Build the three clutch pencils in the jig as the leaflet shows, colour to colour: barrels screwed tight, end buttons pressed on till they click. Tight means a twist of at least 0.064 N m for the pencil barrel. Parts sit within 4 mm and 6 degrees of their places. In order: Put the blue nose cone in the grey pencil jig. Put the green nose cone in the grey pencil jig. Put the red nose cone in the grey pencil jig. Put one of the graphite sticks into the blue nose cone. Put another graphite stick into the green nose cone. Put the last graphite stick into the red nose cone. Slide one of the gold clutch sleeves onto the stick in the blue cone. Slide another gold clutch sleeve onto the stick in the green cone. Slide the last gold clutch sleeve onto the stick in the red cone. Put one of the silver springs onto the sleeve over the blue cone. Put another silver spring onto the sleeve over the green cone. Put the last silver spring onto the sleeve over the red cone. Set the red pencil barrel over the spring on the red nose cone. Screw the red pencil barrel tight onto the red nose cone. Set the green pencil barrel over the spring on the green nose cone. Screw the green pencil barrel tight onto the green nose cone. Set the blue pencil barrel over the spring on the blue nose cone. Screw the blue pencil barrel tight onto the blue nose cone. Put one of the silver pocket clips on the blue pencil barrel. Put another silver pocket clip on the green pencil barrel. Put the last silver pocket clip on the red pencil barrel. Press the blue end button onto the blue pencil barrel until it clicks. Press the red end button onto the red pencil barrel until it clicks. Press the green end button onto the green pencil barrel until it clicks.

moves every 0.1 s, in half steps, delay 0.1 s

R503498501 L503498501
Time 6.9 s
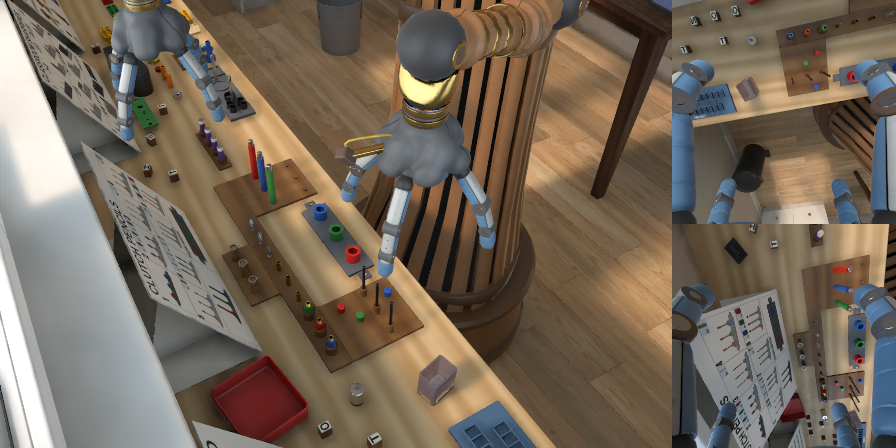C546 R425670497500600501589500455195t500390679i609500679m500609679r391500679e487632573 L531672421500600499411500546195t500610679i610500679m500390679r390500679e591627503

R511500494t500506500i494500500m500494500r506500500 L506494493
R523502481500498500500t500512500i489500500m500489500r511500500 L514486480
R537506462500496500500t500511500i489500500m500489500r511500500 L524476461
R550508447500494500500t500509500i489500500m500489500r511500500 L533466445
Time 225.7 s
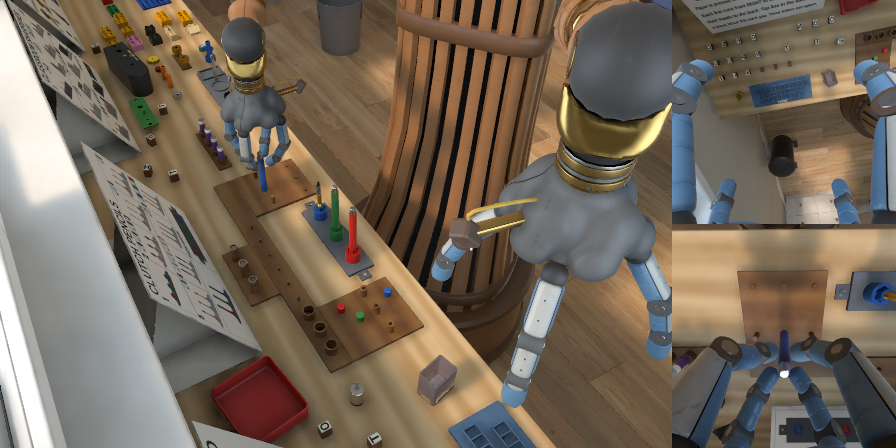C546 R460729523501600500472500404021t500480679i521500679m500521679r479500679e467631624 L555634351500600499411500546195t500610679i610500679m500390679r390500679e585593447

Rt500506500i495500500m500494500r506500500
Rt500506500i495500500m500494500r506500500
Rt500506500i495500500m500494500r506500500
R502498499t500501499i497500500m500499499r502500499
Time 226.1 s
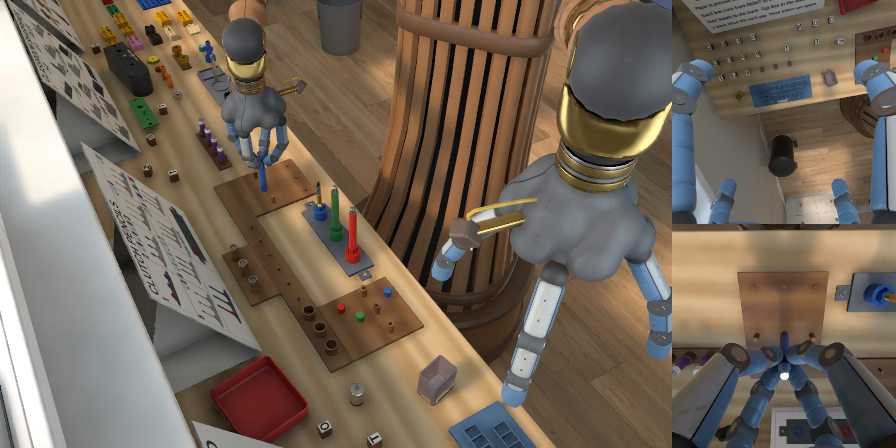C546 R460729523501600500472500404012t500485680i516500680m500517680r484500680e467631624 L555634351500600499411500546195t500610679i610500679m500390679r390500679e585593447

R503488501t500506496i492500495m500490494r509500494e492498497
R503474501t500512492i484500490m500482489r517500489
R501458502t500516491i479500486m500477486r522500486
R503450501500492500500
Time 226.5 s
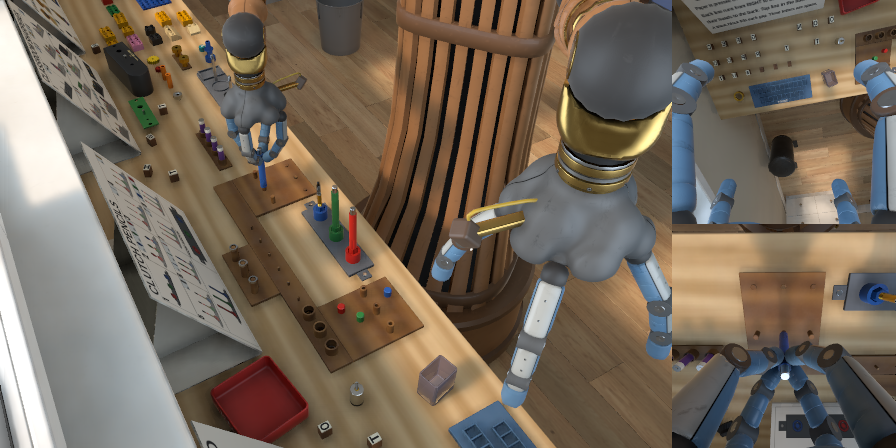C546 R460724523501600500472500404009t500486679i515500679m500515679r486500679e465630625 L555634351500600499411500546195t500610679i610500679m500390679r390500679e585593447

R503454501500454500500e452478499
R506460500500416500500e415458489
R512464493500398500500i481500488e401450475
R523464483499394498500e403452459
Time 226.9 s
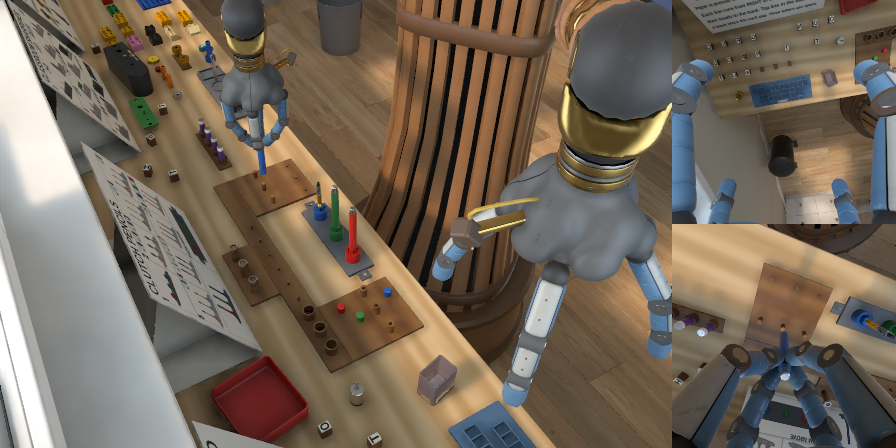C546 R461715523500600500515500401009t500487679i514500678m500515679r486500679e455624626 L555634351500600499411500546195t500610679i610500679m500390679r390500679e585593447

R539462473499394498500e409454440
R550460464500396500500e416456420
R559460458500396500500e425458404
R565464458500396500500e436458394
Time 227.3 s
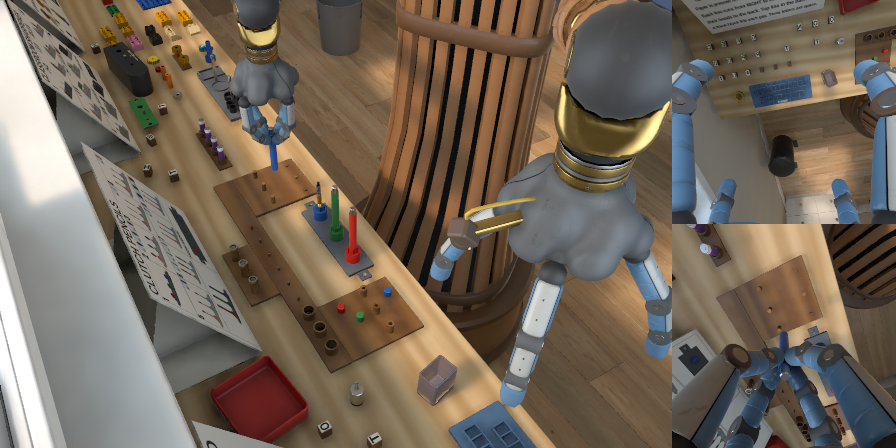C546 R470706516500600501588501452009t500487679i515500678m500515679r486500679e431611609 L555634351500600499411500546195t500610679i610500679m500390679r390500679e585593447

R562470461499404498500e469482413
R556476466499410498500e516522451
R547482472500414500500e545548479
R544488475500416500500e555552486
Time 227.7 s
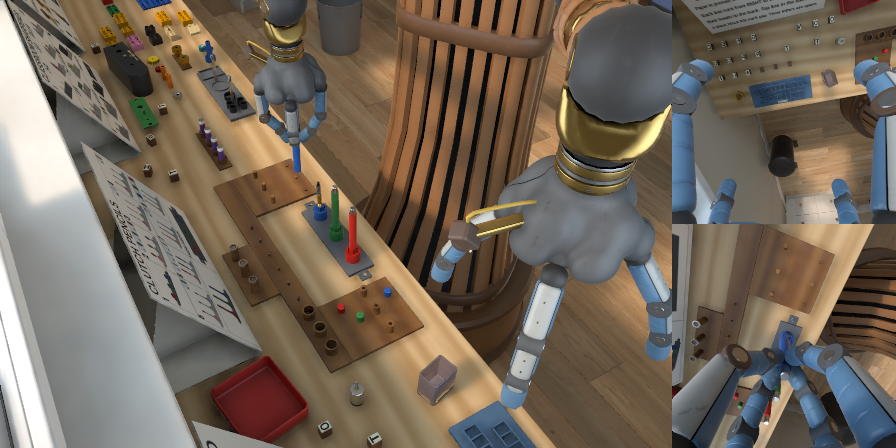C546 R482701508500600501598500522009t500487679i515500678m500515679r486500679e431613596 L555634351500600499411500546195t500610679i610500679m500390679r390500679e585594447

R538492477500416500500e555548488
R531498480498414501500e547540489
R526502484498414501500e541532491
R519506488498412501500e531524492
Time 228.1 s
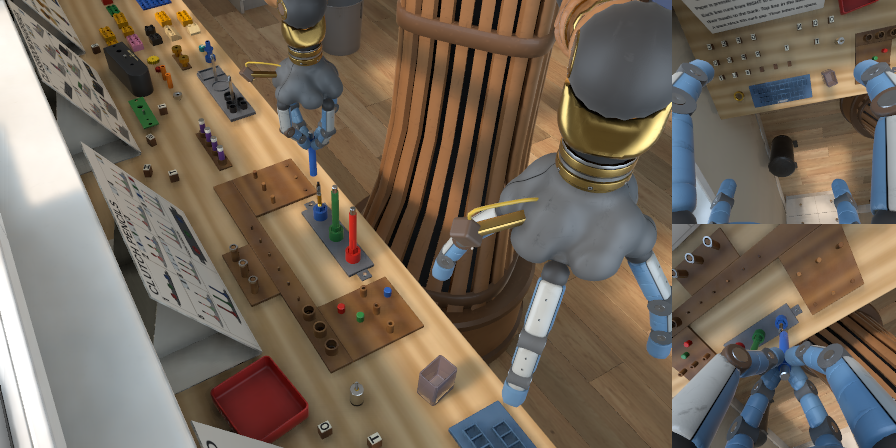C546 R488701502499600501564500577009t500487679i514500678m500515679r486500679e441622594 L555634351500600499411500546195t500610679i610500679m500390679r390500679e585594447

R511510496500410500500e519514495
R506508498500426500500e511508496
R503502501498464501500e506504498
R501500502498492501500
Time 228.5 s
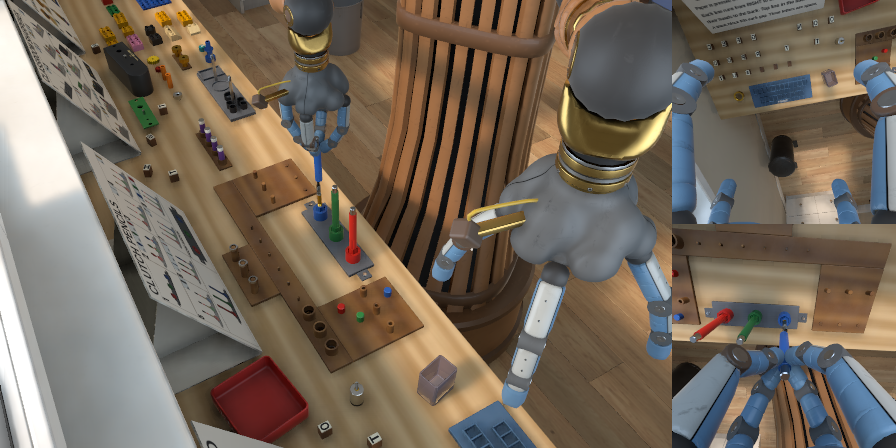C546 R489702501499600500519500598009t500487679i514500678m500515679r486500679e444624594 L555634351500600499411500546195t500610679i610500679m500390679r390500679e585593447

hold
hold
R501502504
R501506504e514510503
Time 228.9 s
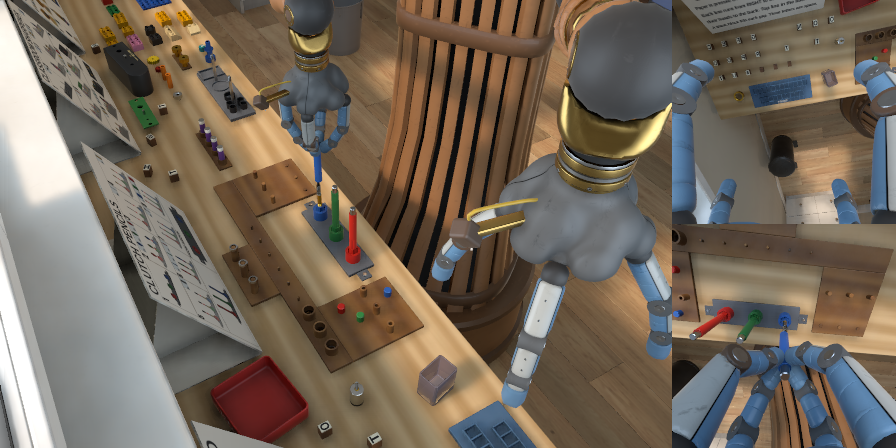C546 R489703501499600500518500598009t500487679i514500678m500515679r486500679e444624594 L555634351500600499411500546195t500610679i610500679m500390679r390500679e585593447

R501506504e522516509
R501506504e524516508
R501506504e524514506
R501506502e524514506
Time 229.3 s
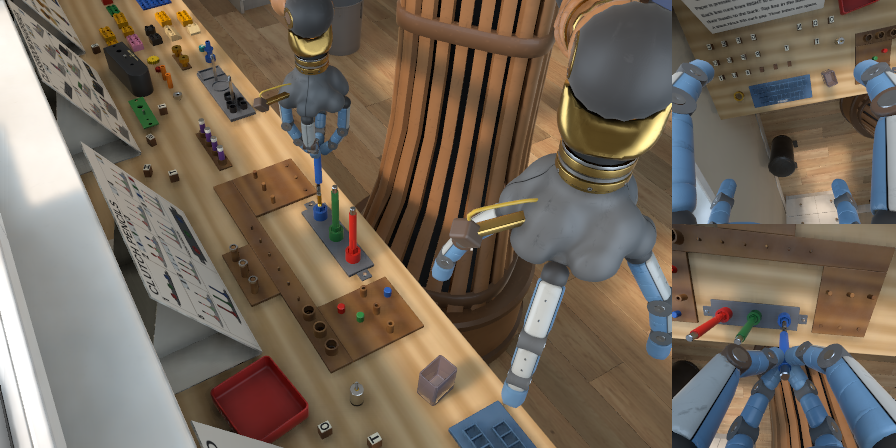C546 R489704501499600500518500598009t500487679i514500678m500515679r486500679e449627597 L555634351500600499411500546195t500610679i610500679m500390679r390500679e585594447

R501506502e524514506
R501508502r520500488e524514506
R501510502e524512506
R501510502e525512503
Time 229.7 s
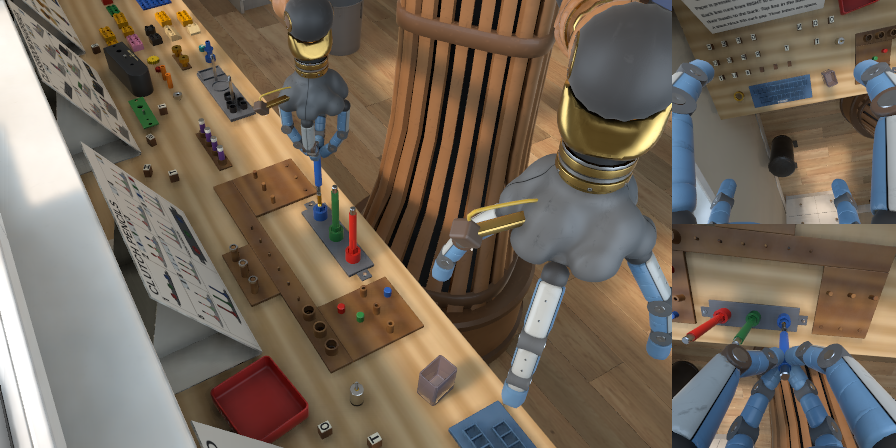C546 R489706501499600500518500598009t500487679i514500678m500515679r486500679e452629598 L555634351500600499411500546195t500610679i610500679m500390679r390500679e585593447

R499510503e525512503
R501510502e525514503
R503510501e520512501
R501510504e510506498
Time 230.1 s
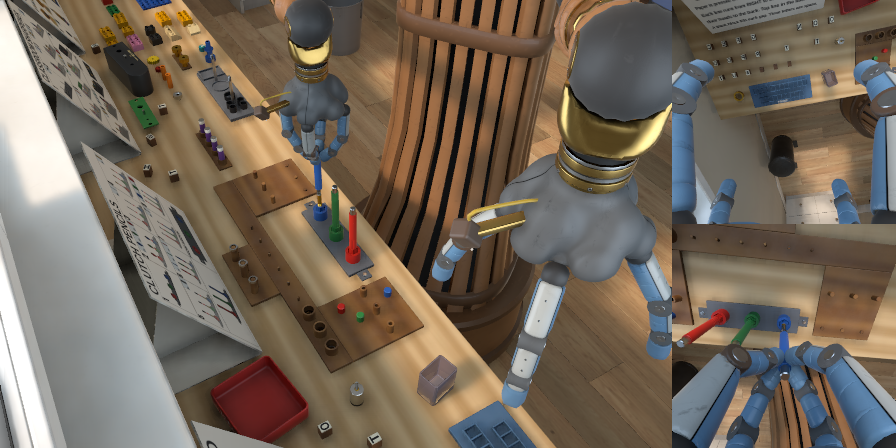C546 R489709501499600500518500598009t500487679i514500678m500515679r486500679e458632600 L555634351500600499411500546195t500610679i610500679m500390679r390500679e585594447

R501508504e505502496
R501508502e505502496
R503510501
R503510501
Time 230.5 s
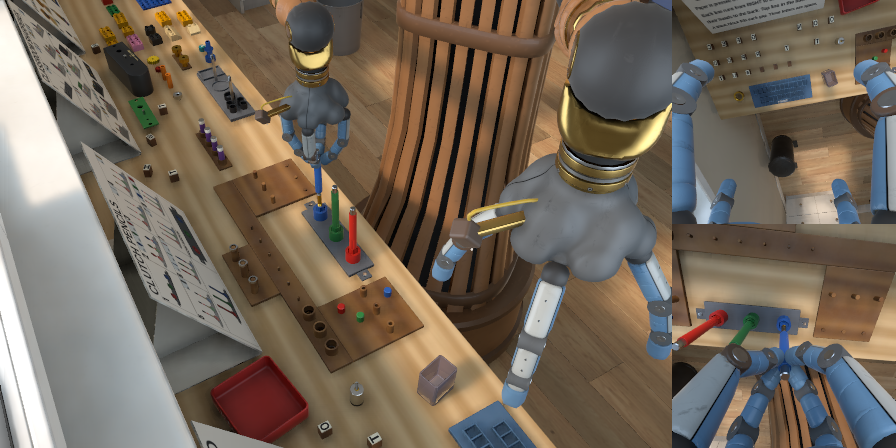C546 R489711501499600500518500598009t500487679i514500678m500515679r486500679e458632601 L555634351500600499411500546195t500610679i610500679m500390679r390500679e585593447

R501510502
R501510502e515508499
R501510502e524512502
R501510502e527512503
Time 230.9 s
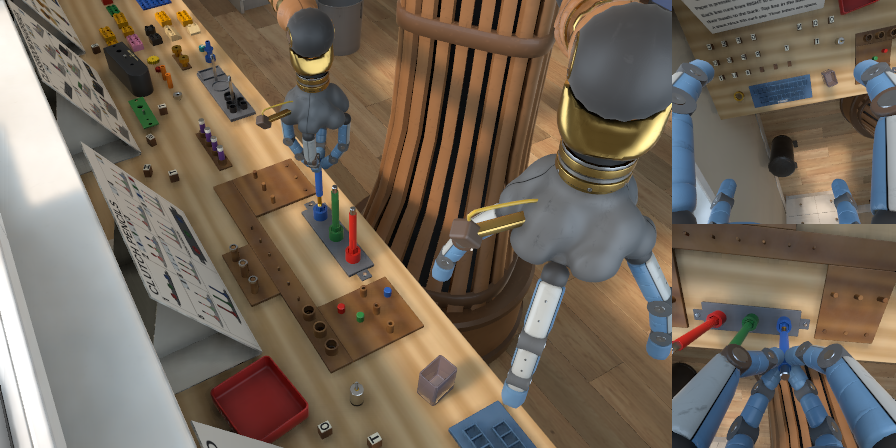C546 R489714501499600500518500598009t500487679i514500678m500515679r486500679e460633601 L555634351500600499411500546195t500610679i610500679m500390679r390500679e585593447

R501510502e522510500
R503508501e514506497
R502508499
R500510500
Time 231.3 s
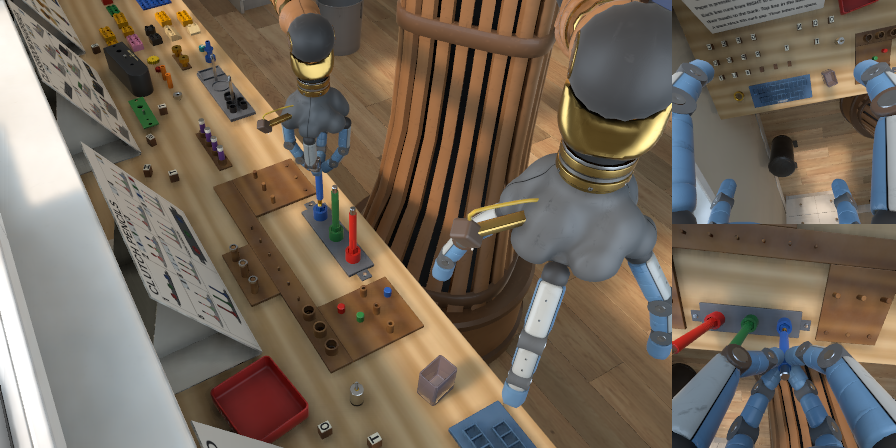C546 R490716501499600500518500598009t500487679i514500678m500515679r486500679e464634602 L555634351500600499411500546195t500610679i610500679m500390679r390500679e585593447

R501510502
R501508504
R503508503
R501510502
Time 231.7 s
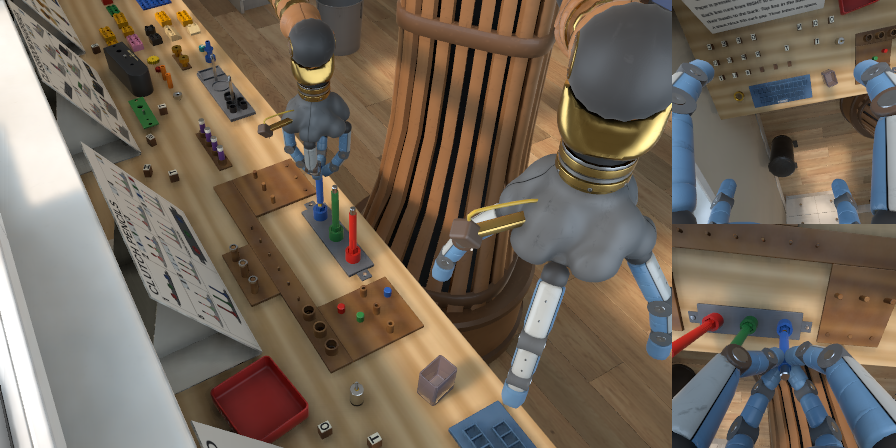C546 R490718501499600500518500598009t500487679i514500678m500515679r486500679e464635601 L555634351500600499411500546195t500610679i610500679m500390679r390500679e585593447

R501510502
R501506502
R501504502
hold
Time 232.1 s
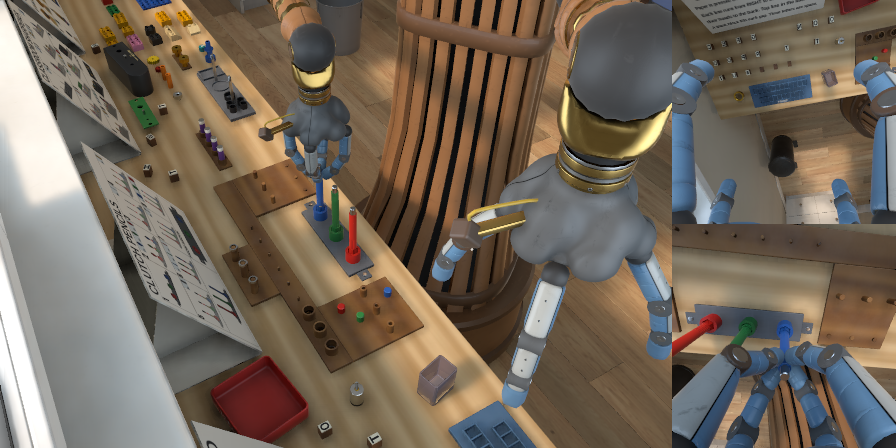C546 R490720501499600500518500598009t500487679i514500678m500515679r486500679e464635601 L555634351500600499411500546195t500610679i610500679m500390679r390500679e585593447

hold
R501504502
hold
R501498502
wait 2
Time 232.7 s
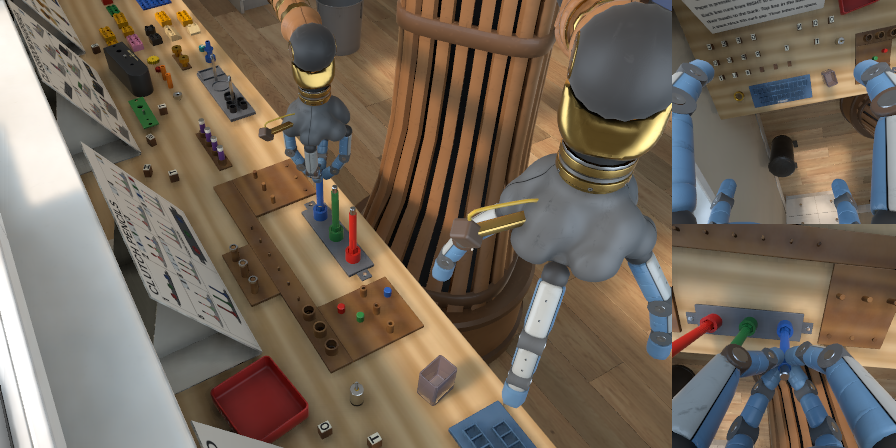C546 R490720501499600500518500598009t500487679i514500678m500515679r486500679e465635601 L555634351500600499411500546195t500610679i610500679m500390679r390500679e585593447

hold
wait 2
R500500504500546500500t500514492i482501489r519500489
R499500503500592500500t500513493i483501490m499479488r517500490
R503500501500608500500t500512493i484501491m499480488r516500491
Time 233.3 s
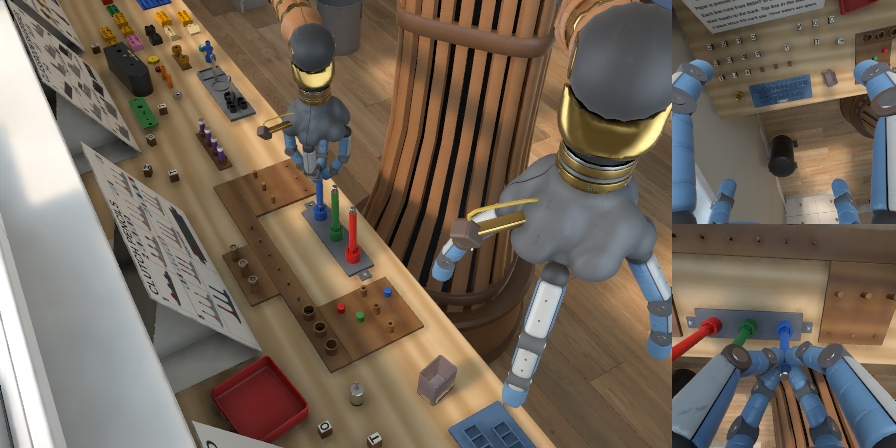C546 R490720501499600500541500591009t500487679i514500678m500515679r486500679e471637603 L555634351500600499411500546195t500610679i610500679m500390679r390500679e585593447

R503500501500608500500i485501491m499481489
R503500501500606500500t500511493r515500491
R503500501500604500500t500511494i486501492m500482490r515500492e545512496
R500500500503604501500
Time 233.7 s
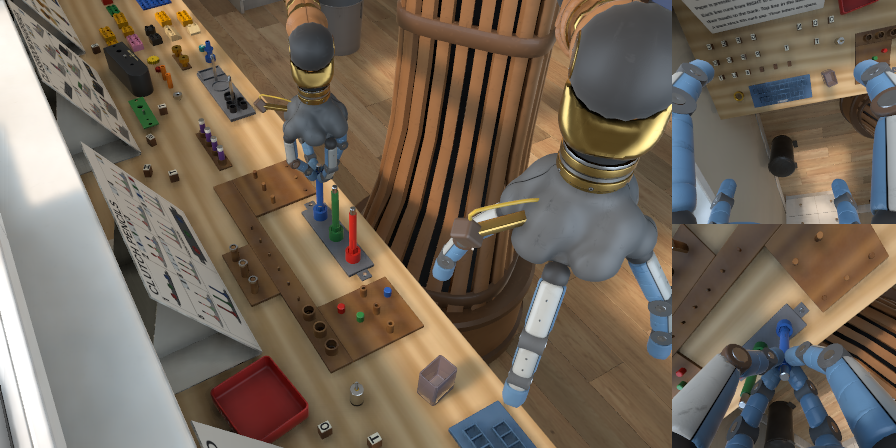C546 R491720502500600500595500532009t500487679i515501678m500515679r486500679e483640606 L555634351500600499411500546195t500610679i610500679m500390679r390500679e585593447

R501500502502602499500r514500492
R501500502500600500500
R501502502500600500500
R501502502500598500500e524504491
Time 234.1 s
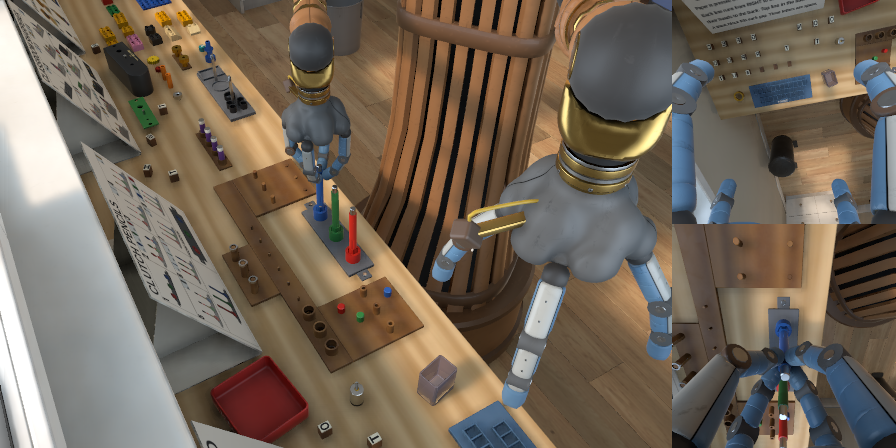C546 R491720502501600501593500464009t500487679i515501678m500516679r486500679e489642606 L555634351500600499411500546195t500610679i610500679m500390679r390500679e585593447

R501502502502598499500
R501502502502598499500
R499502503500598500500
R499502503500598500500
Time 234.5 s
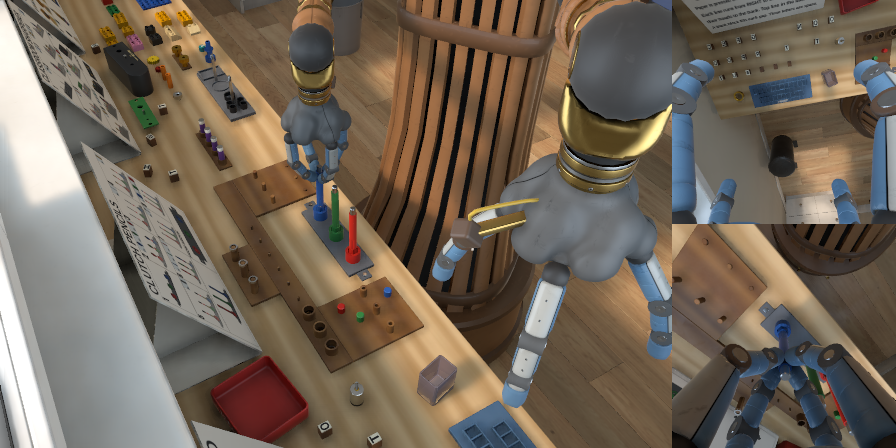C546 R492720501501600501543500410009t500487679i515501678m500516679r486500679e494642605 L555634351500600499411500546195t500610679i610500679m500390679r390500679e585593447

R499502503500598500500
R499502503500598500500e512502493
R501502502500598500500
R501502502500598500500
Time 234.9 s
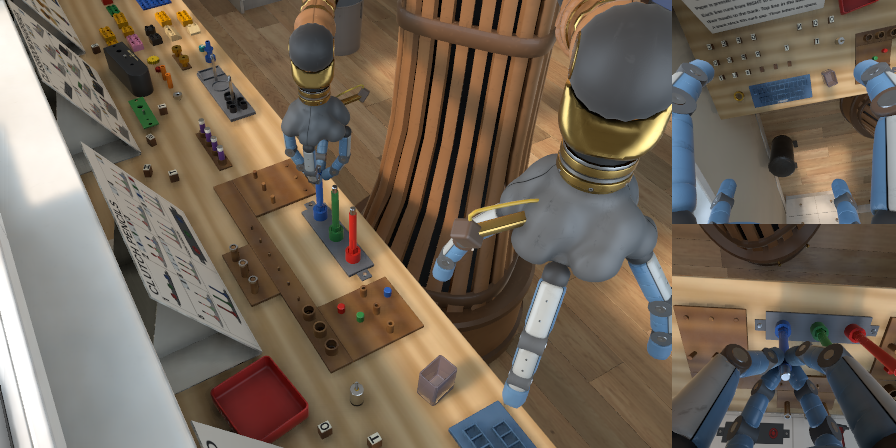C546 R492720501501600500469500405009t500487679i515501678m500516679r486500679e498643605 L555634351500600499411500546195t500610679i610500679m500390679r390500679e585593447

R499500503500598500500
R501502504500598500500
R501502504499598498500
R501500502499598498500e508502493
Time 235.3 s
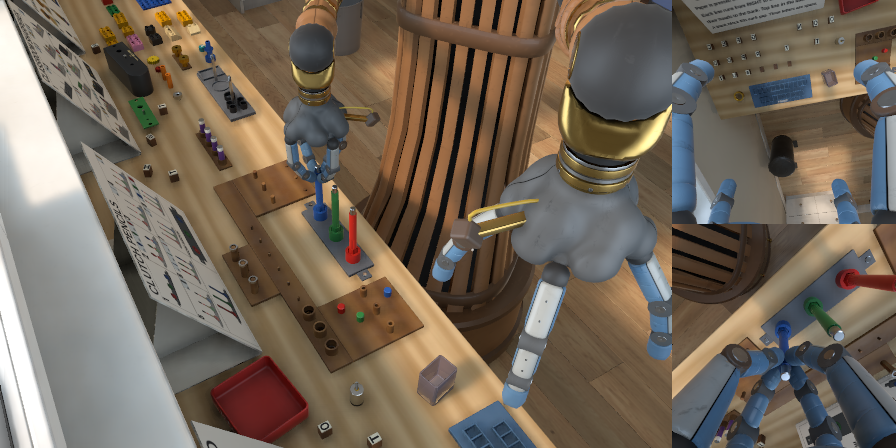C546 R492720500501600499408500461009t500487679i515501678m500516679r486500679e502643605 L555634351500600499411500546195t500610679i610500679m500390679r390500679e585593447

R501500502500598500500
R501502502500596500500
R499502503500594500500t500507496i490501495m499487493r509500495
R501502504500592500500t500502499i497500499m500496498r503500499
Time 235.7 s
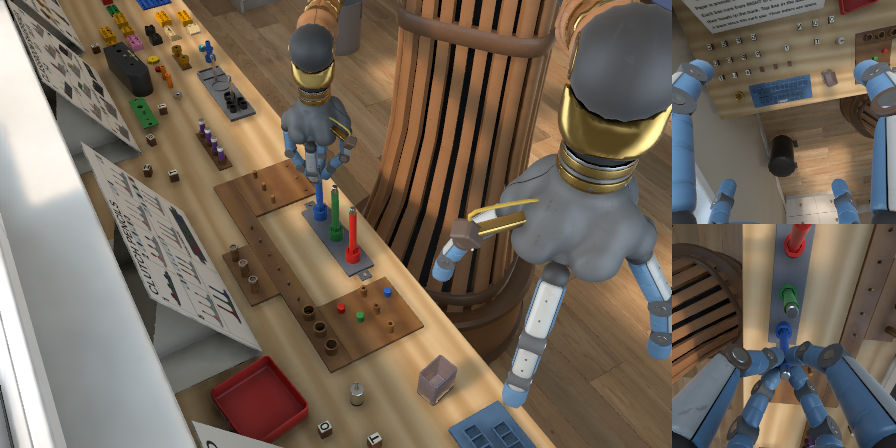C546 R491720499500600499406501534009t500487679i515500678m500516679r486500679e504643604 L555634351500600499411500546195t500610679i610500679m500390679r390500679e585593447

R501502504500592500500t500499500i501500500m500501500r499500500
R500502504500578500500t500499500i501500500m500501500r499500500
R500502504500554500500t500498500i502501500m500502500r498500500
R501502502500498500500t500498500i502501500m500502500r498500500
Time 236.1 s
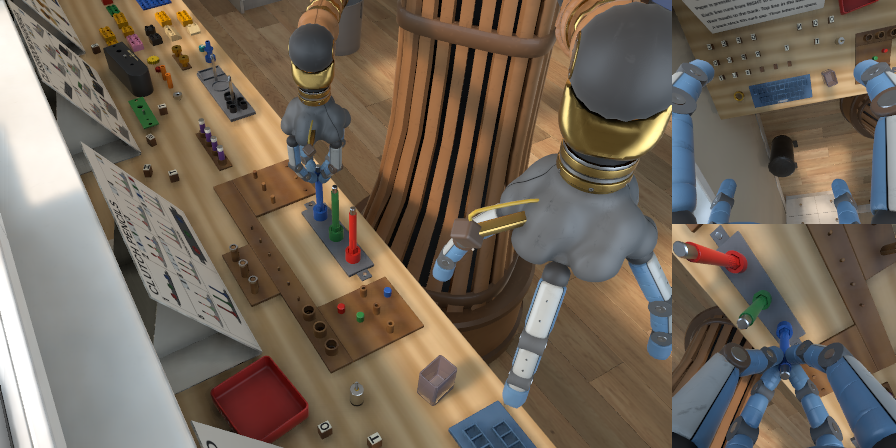C546 R490720500500600499444500583013t500485679i517500679m501517680r484501679e506643604 L555634351500600499411500546195t500610679i610500679m500390679r390500679e585593447

R501500502500440500500t500496499i504501499m499504499r496500499e488500496
R501498502500412500500
R499498503500404500500i501499500m500502500
R499498503500406500500t500499500
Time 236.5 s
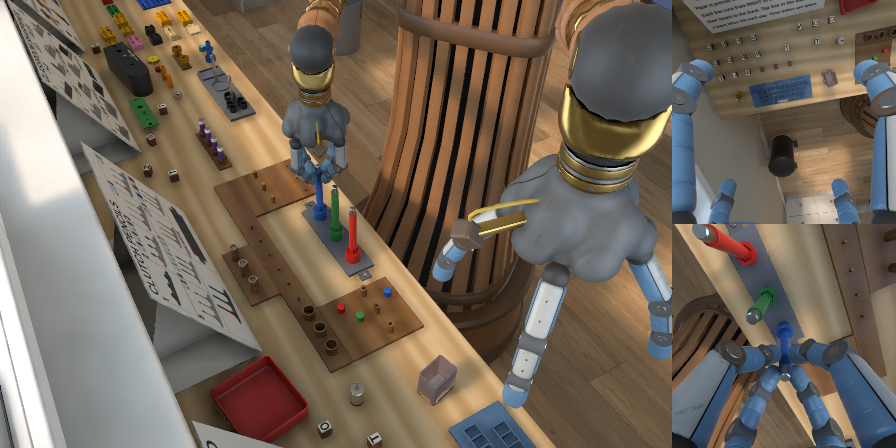C546 R491721500500600499414500550020t500481678i520501678m500520679r481501678e504643604 L555634351500600499411500546195t500610679i610500679m500390679r390500679e585593447

R501498502499406498500m500499500
R499498503499406498500r500499501
R501500502498404501500
R501500502498402501500e483500496
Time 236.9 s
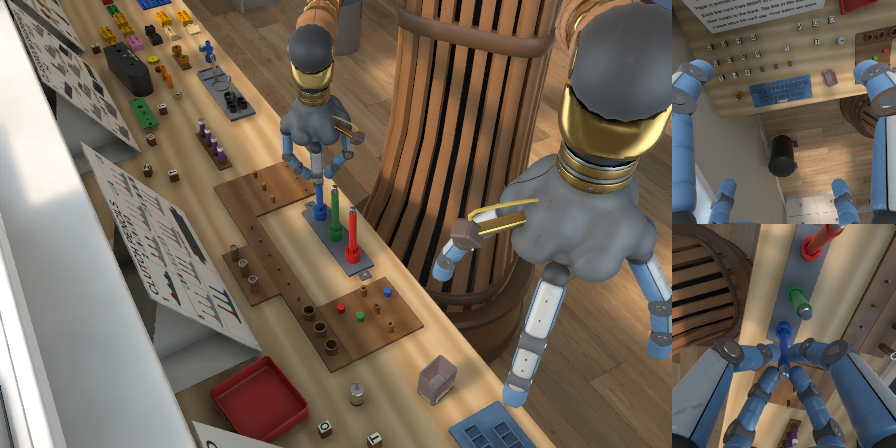C546 R491720500501600499401501489020t500480679i519500679m500520679r480501678e503643605 L555634351500600499411500546195t500610679i610500679m500390679r390500679e585593447

R501498502500402500500
R501498502500402500500
R501498502500402500500
R499498503500402500500
